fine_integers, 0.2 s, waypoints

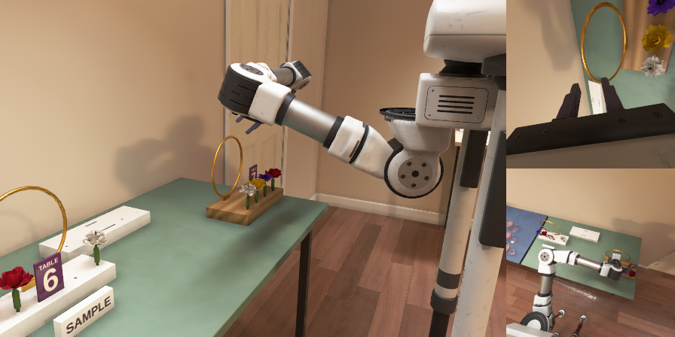R 718 -336 1122, 72 -7 -70, -70 -4 -71, 36. Base. Camera 254 848 1342, 33 -90 -27, -94 -35 2
71805,-33636,112221,-17859,17656,-8248,3569,0,0,0

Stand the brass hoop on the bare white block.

72961,-36873,111441,-17062,18357,-7813,3569,-2,-12,0
